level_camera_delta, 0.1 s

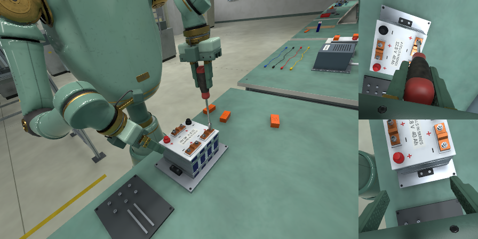R -137 305 346, 34 86 37, 73 0 -68, 94. L 45 199 467, 6 100 -6, 79 -8 -61, 29. Base. Camera 504, -9 57 82, 99 15 0

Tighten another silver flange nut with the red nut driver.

R500500500 L500501501504557497490
